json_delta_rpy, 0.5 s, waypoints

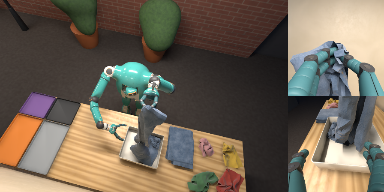R 537 49 999, -7 86 -50, 100 8 0, 124, tips 0 -71 146, 12 70 147, -12 70 147. L 579 236 1739, 95 0 31, 0 -100 0, 0, tips 0 13 146, 12 -3 147, -12 -2 147. Base. Camera 921 254 2483, -48 -6 -87, -22 97 5

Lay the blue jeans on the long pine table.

{"right": {"position": {"x": 0.8, "y": 45.4, "z": -21.8}, "grip": 0.70, "thumb": {"thumb_x": 0.0, "thumb_y": 16.0, "thumb_z": -0.3}, "index": {"index_x": 0.0, "index_y": -22.5, "index_z": -0.3}, "middle": {"middle_x": 0.0, "middle_y": -22.5, "middle_z": -0.3}}, "left": {"position": {"x": -0.1, "y": 0.4, "z": 1.4}, "rotation": {"roll": 0.0, "pitch": 0.2, "yaw": -0.1}, "thumb": {"thumb_x": 0.0, "thumb_y": -28.2, "thumb_z": -15.7}, "index": {"index_x": 0.0, "index_y": 20.3, "index_z": -12.3}, "middle": {"middle_x": 0.0, "middle_y": 22.8, "middle_z": -12.5}}, "base": {"forward": 0.1, "left": -0.2, "turn_left": 0.0}}
